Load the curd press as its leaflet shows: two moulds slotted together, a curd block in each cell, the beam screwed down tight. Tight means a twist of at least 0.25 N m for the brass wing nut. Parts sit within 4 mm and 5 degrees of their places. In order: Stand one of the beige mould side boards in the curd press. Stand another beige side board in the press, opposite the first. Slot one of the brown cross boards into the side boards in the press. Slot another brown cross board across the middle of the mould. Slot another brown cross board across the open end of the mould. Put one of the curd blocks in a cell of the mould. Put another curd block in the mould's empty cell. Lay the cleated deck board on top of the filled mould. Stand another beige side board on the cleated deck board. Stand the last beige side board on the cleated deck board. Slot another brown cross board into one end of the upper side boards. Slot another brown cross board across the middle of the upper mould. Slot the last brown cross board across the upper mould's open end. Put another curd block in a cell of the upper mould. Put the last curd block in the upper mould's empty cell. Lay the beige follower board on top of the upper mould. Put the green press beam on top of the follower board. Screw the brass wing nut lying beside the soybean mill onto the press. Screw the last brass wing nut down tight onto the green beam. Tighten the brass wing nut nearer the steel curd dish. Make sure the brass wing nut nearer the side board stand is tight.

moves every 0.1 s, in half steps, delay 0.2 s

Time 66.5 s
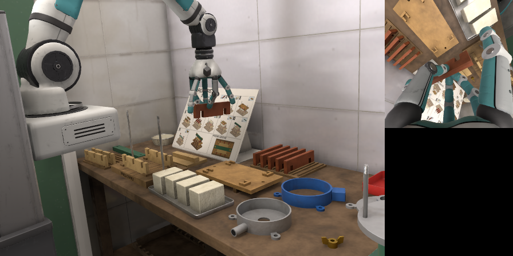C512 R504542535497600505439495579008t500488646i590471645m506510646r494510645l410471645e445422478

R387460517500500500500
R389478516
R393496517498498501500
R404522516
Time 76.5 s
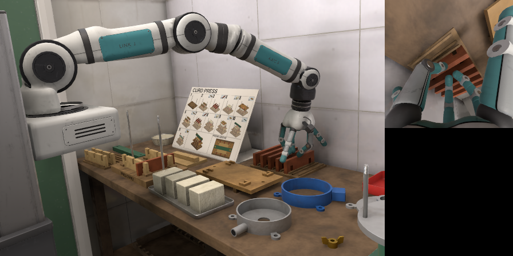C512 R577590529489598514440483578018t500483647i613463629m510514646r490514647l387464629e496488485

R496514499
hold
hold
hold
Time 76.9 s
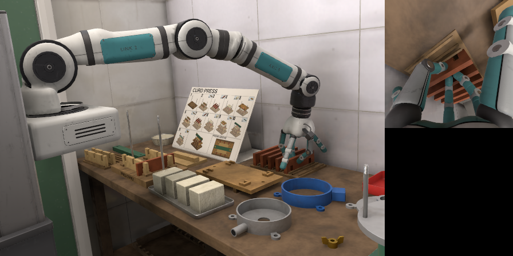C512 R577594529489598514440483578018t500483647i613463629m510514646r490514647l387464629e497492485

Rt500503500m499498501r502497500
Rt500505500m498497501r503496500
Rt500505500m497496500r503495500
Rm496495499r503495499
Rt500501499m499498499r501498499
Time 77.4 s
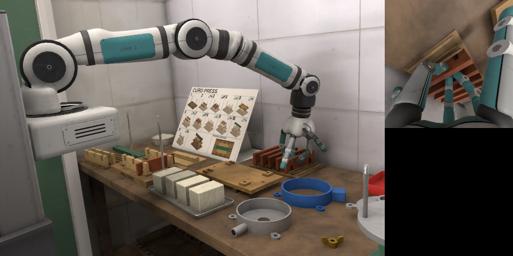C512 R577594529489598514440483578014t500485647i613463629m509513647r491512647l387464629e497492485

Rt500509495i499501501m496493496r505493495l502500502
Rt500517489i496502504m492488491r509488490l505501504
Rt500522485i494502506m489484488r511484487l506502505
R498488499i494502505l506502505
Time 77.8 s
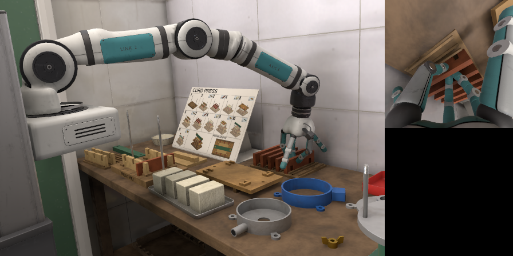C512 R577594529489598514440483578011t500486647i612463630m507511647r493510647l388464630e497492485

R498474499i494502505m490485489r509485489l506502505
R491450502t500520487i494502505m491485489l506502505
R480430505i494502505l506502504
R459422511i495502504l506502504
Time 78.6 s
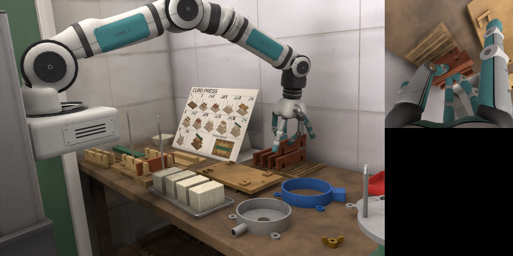C512 R569577532490599514440483579008t500487646i600468640m506510646r494510646l402468641e491470486

R383486537496500499500m492485489l505502502
R385484538
R385484538498500499500
R385484538496500499500
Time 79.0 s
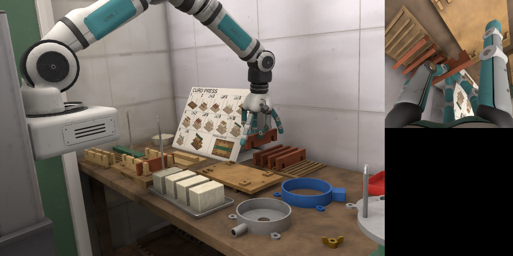C512 R544573540492599511440486579008t500487646i599468640m506510646r494510646l408470644e478452490

R385484538
R385486538498498499500
R386486536498498499500t500521486r508484489l501500501
R386484536498500499500
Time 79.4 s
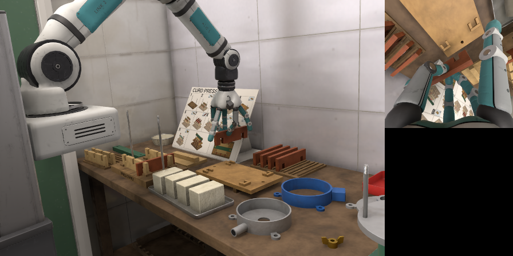C512 R519570549494599509440489579007t500487646i599468640m506509646r494509646l410471644e464440494

R385484538498500499500
R386486536496500499500
R386486536m493485490r507484489
R384492527498500499500
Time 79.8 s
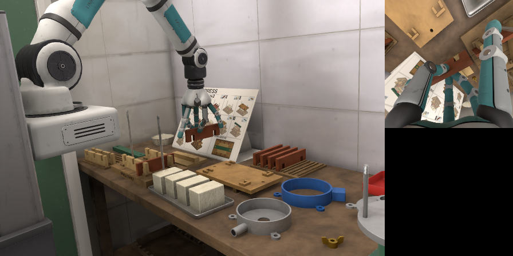C512 R494567557495600507440491579007t500487646i599468640m506509646r494509646l411471645e451433497

R383500510
R384510492
R389522474
R402528464
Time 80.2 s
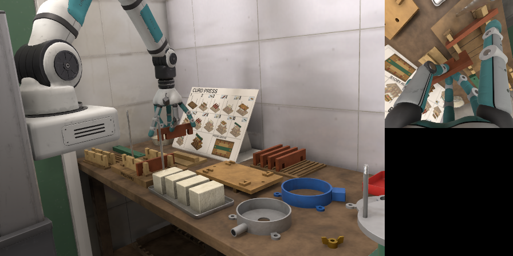C512 R469566563497600505440494579007t500487646i599468640m506509646r494509646l411471645e438429498

R419526464
R444524471
R470524483
R490520493
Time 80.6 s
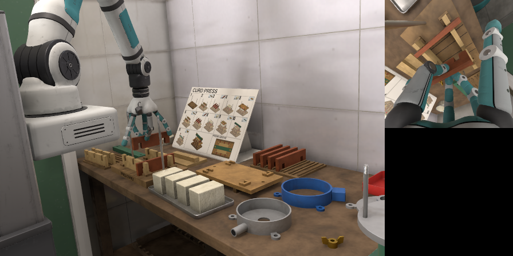C512 R447572557497600505440494579007t500487646i599468640m506509646r494509646l411471645e430426498

Rm494484490r506483489
R499500498500500500500
hold
hold
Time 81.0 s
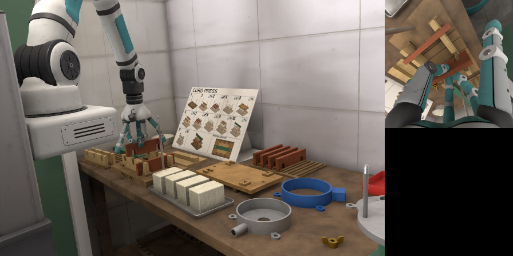C512 R443576555496600505440493579007t500487646i599468640m506509646r494509646l411471645e429427500

R501498496502500499500
R502498494503500497500
R502498494503500497500
R501498496503500497500
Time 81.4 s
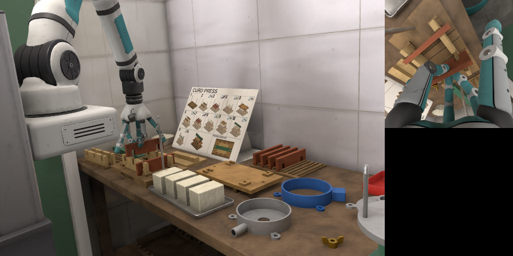C512 R443576555496600505440494579007t500487646i599468640m506509646r494509646l411471645e429427500

R501500496505500497500
R499502496m495484491r506483490
R499510496
R501518496
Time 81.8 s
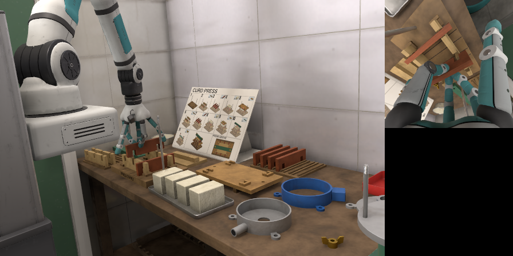C512 R443576555499600508439493579007t500487646i599468640m506509646r494509646l411471645e429427499

R501524498
R499526498
R499522498
R501518496
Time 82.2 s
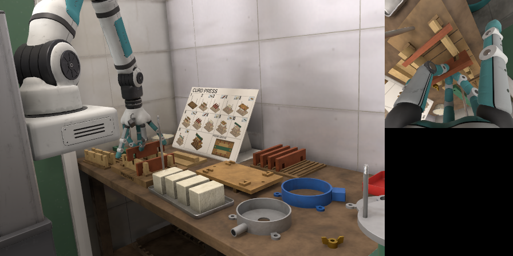C512 R443580555499600509439493579007t500487646i599468640m507509646r494509646l411471645e430429502

R501518496
R501522498
R499524498
R501522498m495484490r505483489
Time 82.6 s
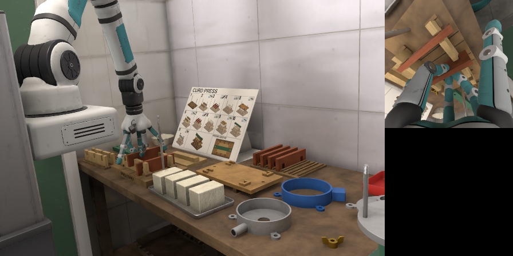C512 R443585555499600509439493579007t500487646i599468640m507509646r494509646l411471645e431432505

hold
R499502496
R499500496
hold
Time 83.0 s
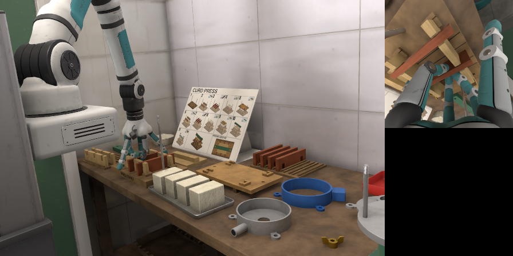C512 R443590555499600509439493579007t500487646i599468640m507509646r494509646l411471645e432434509

hold
Rt500517489m496489493r505488492
R499498498t500506497m499496498r501495498
R499496498t500499500m501500500r499500500
hold
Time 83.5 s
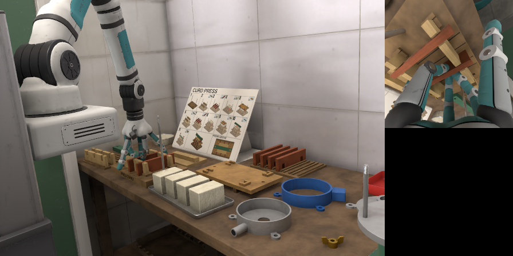C512 R443590555499600509439492579007t500487646i599468640m507509646r494509646l411471645e432435509

R501492496m501500500r500501500
R501484496t500500499m501501499r500501499
R501470498t500498499m502502499r498502499
R502460501
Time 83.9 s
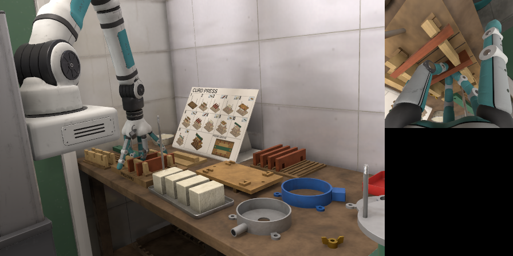C512 R443589555499600509439493579012t500484647i599468640m508510647r492511647l411471645e432434508

R513458506t500498500i502499498m502502500r498502500l496499498
R529458515i506498495m501502501l487496493
R548448528i509497493r499502501l484495490
R566438538i509497493l485495490
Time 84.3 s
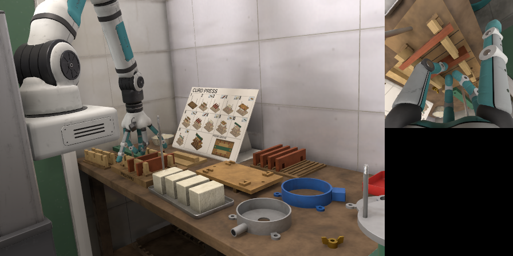C512 R444582555499600509439492579016t500483646i599468640m509512646r491512646l411471645e430430503

R579432544l488496491
R588434540i507497494l492497493
R602448527i506498494l495498496
R611466511
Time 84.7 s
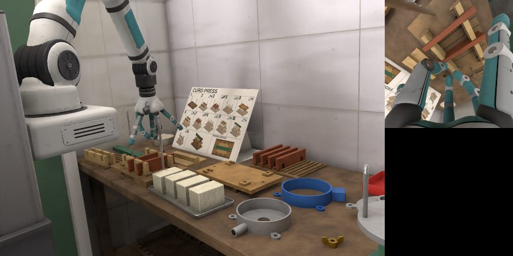C512 R455571562499600509439492579018t500482646i606466635m510514646r490514646l394466635e434428499

R615488491l497499497
R615506475500500500500
R614520464l499500499
R614526460500500500500
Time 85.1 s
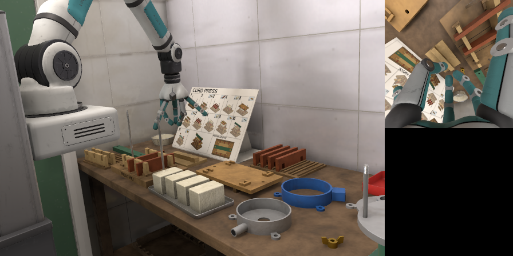C512 R481562567498600509439492579019t500482646i612464630m510514646r490514647l388464630e443430498

R610528457
R610528457500500500500
R612526459
R612526459500502500500
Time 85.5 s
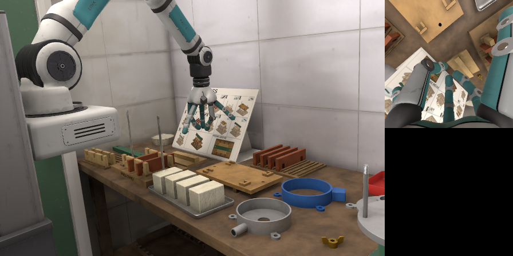C512 R506567559497600508439492579019t500482646i613464629m510514646r490514647l387463629e456437498

R610528459500502500500
R610528457500500500500
R610528457500500500500
R612528459500500500500
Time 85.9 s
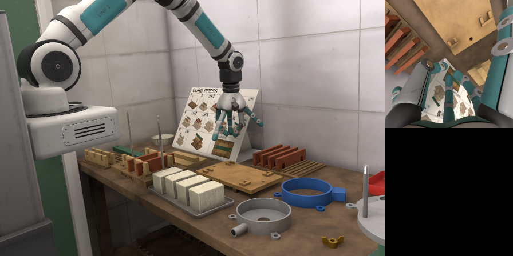C512 R531574550496600508440491579019t500482646i613464629m510514646r490514647l387463629e470447496

R609526461
R605526460498500499500
R592522464
R572520473500500500500
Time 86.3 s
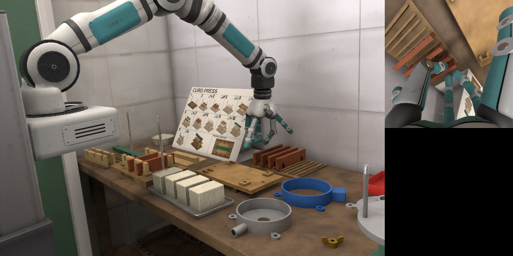C512 R552579543495600508440491579019t500482646i613464629m510514646r490514647l387463629e484463493

R542520483
R519522491
R505512497
hold
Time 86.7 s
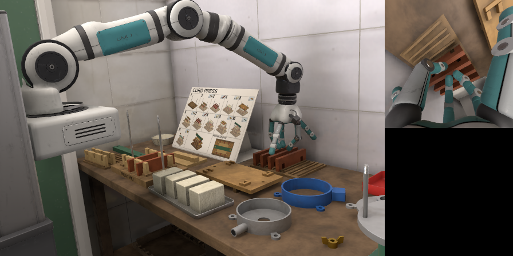C512 R571585536494600507440491579019t500482646i613464629m510514646r490514647l387463629e492479491

hold
hold
R498510501
R497524503
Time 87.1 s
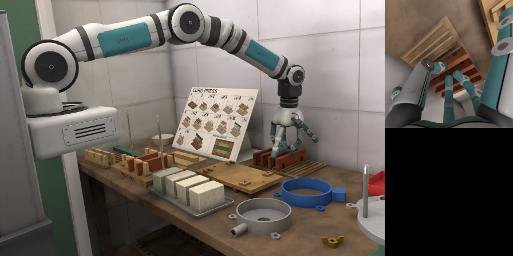C512 R572587535494600507440491579019t500482646i613464629m510514646r490514647l387463629e492481490

R498528501
R498524499
hold
hold
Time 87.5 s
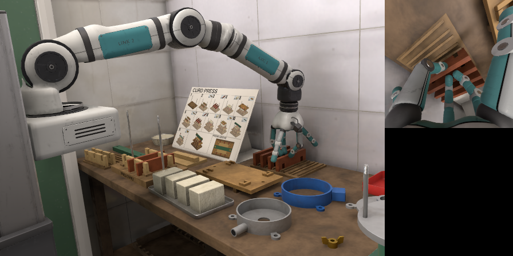C512 R572592536494600507440491579019t500482646i613464629m510514646r490514647l387463629e493484491

R498498499
hold
hold
hold
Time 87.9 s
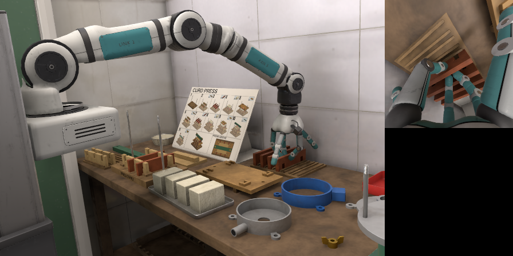C512 R572593536494600507440491579019t500482646i613464629m510514646r490514647l387463629e493486491

R499496498t500503500m498497500r502497500
Rt500504500m497496500r503496500
Rt500504500m497496500r503496500
Rt500504500m497496500r503495500
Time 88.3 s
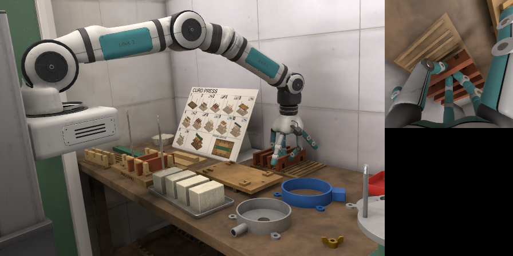C512 R572594536494600507440491579018t500482646i613464629m510514646r490514647l387463629e493486491

Rt500501500m499499499r501499499
Rt500508495i498500502m496493495r504493495l502501502
Rt500516489i496501503m492488490r508488490l506502505
Rt500520486i494502505m489484488r511484488
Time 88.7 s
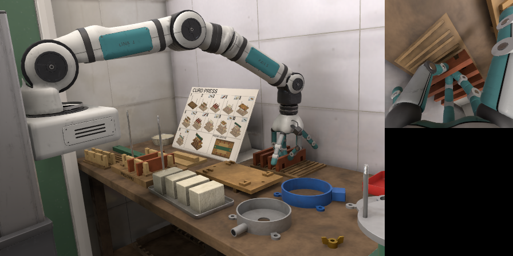C512 R572593536494600507440491579011t500486647i613464629m508511648r493511648l387463629e493486491

R498488499i494502505m490485489r510485489l506502505
R498472499i494502505l506502505
R491450502500506500500i494502505l506502505
R480428505498516499500i494502504l506502504
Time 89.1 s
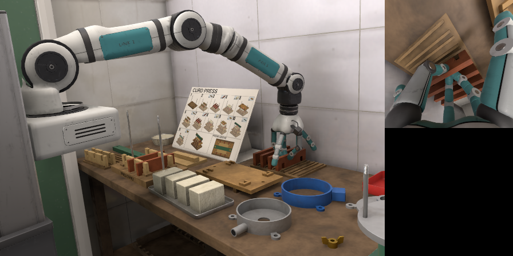C512 R572593536494600507440491579008t500487645i607465633m506509646r494509646l393465634e493485491

R457422511496536501500i494502504l506502504
R426436520495562503500i494502504l507502504
R405460527494578505500i493502504l507502504
R399478531494584505500i493502504l507502504
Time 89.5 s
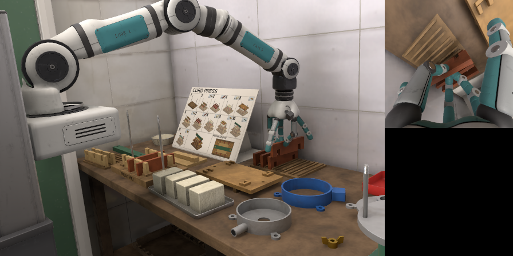C512 R568580537496600506451492587008t500487645i600467639m506509646r494509646l400468639e489471491

R399490531494586505500i493502504l506502503
R400494529495586503500
R400494528495586503500
R400492528495584503500
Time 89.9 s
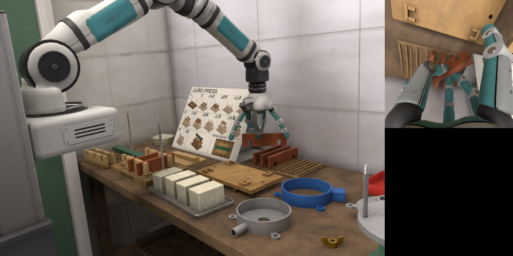C512 R547574544497600505511495599008t500487645i592470643m506509646r494509646l408470644e478455494

R402492528495584503500
R402492528496584501500
R405492527498582501500
R407492527498580501500
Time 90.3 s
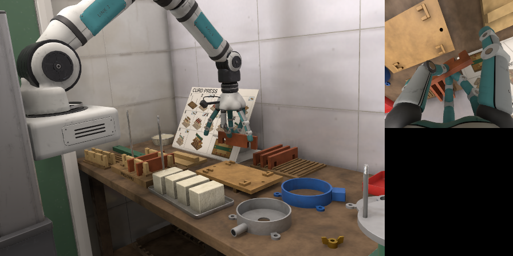C512 R525573551498600503568499573007t500487645i590470645m506509646r494509646l410471645e467445498

R409492526498580501500
R407494525498580499500
R407494525498580499500
R405494527498578499500
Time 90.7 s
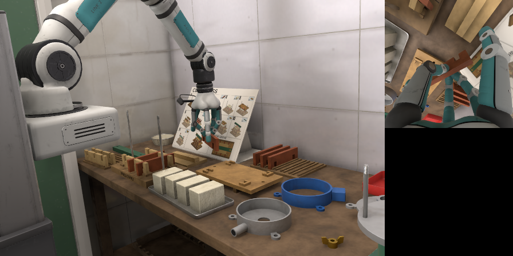C512 R507572556499600501596500528007t500487645i590470645m506509646r494509646l410471645e456439500

R400494528498576499500i499501500m492485490r509485490l501500500
R394496530498570499500
R387500532501564498500
R381504530501554498500
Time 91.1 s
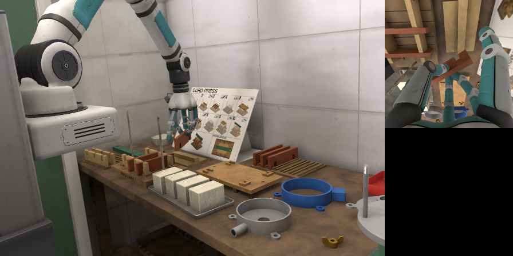C512 R483571563501600499593499463007t500487645i589471645m506509646r494509646l410471645e446435503

R381504530500542500500
R395506526500530500500
R413506521500522500500
R440510514501516502500
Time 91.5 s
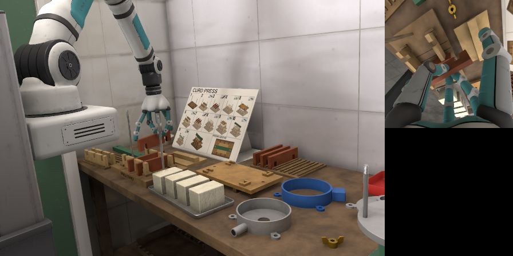C512 R458572571502600498570497429007t500487645i589471645m506509646r494509646l411471645e434434507

R469516506501508502500r508485489
R490516499
hold
hold
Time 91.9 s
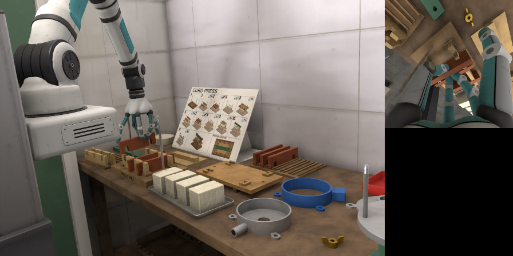C512 R444575574502600497561497421007t500487645i589471645m506509646r494509646l411471645e428435510

hold
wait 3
R501498496
hold
hold
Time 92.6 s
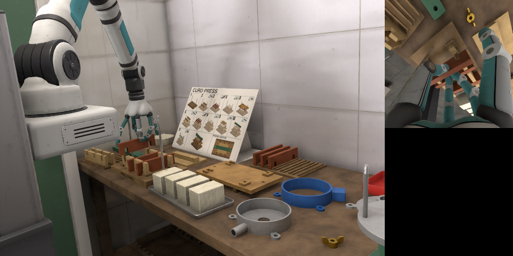C512 R444576574502600498561497421007t500487645i589471645m506509646r494509646l411471645e428436511

R501496498
R501498498498502499500
R498498499496502501500
R498500499495500503500m493485490r507484489
R499502498
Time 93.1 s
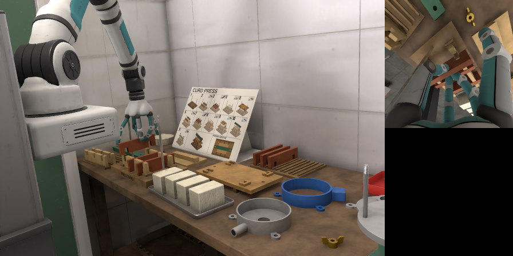C512 R444576574502600497561497420007t500487645i589471645m506509646r494509646l411471645e428436511

R501510498498500501500
R501518498
R501524498
R499524498
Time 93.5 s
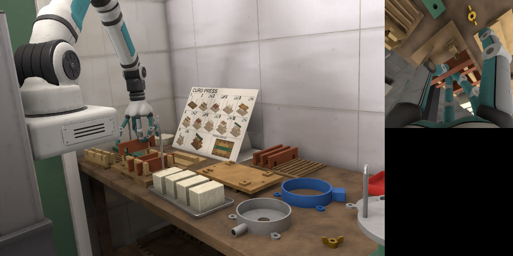C512 R444577574500600494561495421007t500487645i589471645m507509646r494509646l411471645e429437513

R499522496
R499518498
R501520498
R501524498
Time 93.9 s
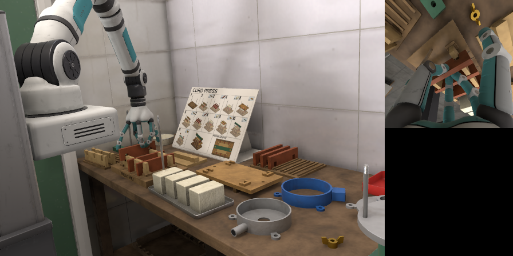C512 R444583574500600494561495421007t500487645i589471645m507509646r494509646l411471645e429441516

R501524496
R499520496
R501508498
hold
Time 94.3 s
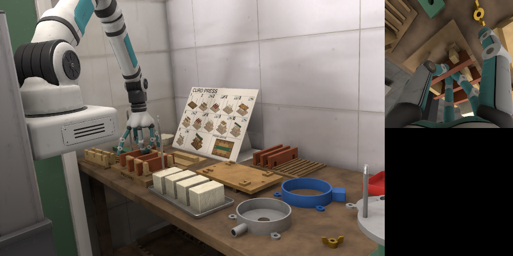C512 R444588574500600494561495421007t500487645i589471645m507509646r494509646l411471645e430444519

R501500498
hold
Rt500515491m495488493r505488492
Rt500505498m498496498r502496498
R499498498t500499500m501500500r500501500
Rm501500500
Rt500499499m501500499r500500499
Rm501501499r499500499
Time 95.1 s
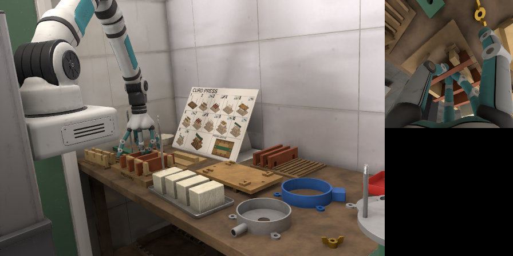C512 R444589574500600494561495421009t500486646i589471645m507510646r493510646l411471645e430444519

Rt500499500i502499499m501502500r499501500l498500499
Rt500499500m502502500r499501500
Rt500499500
hold
R501496498t500501500
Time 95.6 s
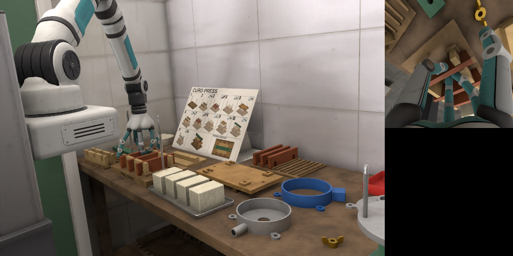C512 R444590574500600494561495421013t500484646i590471645m508511645r492512646l410471644e430445519

R501486498m502501501
R501476498
R501464496t500501500m500500501
R501454496i504499498r499501500l496498498
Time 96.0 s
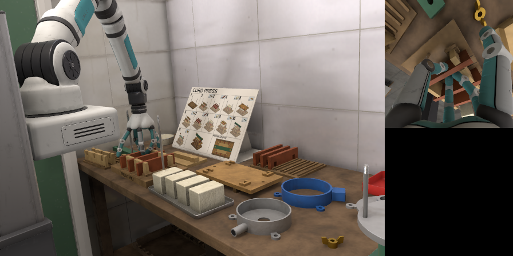C512 R444589575500600494561495421014t500484646i590471644m509512645r492512646l409471644e430444519

R499446498t500499500i513496493m500501500r498502500l487495493
R499442498t500498501i516495490l485495491
R499444498i515495490m501501500l487496491
R501452498i511497492r499501501l490497492
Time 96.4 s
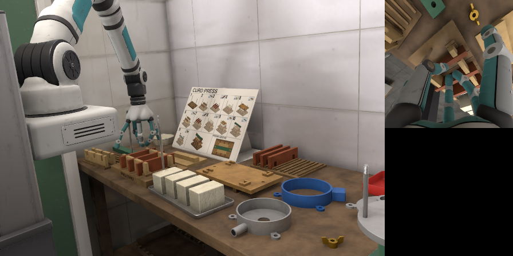C512 R444581574500600494561495421014t500485646i592470643m509513646r492512646l407470643e429439514

R501470498i507498494l493498494
Ri503499497
Ri502499498l498499498
Ri503499497
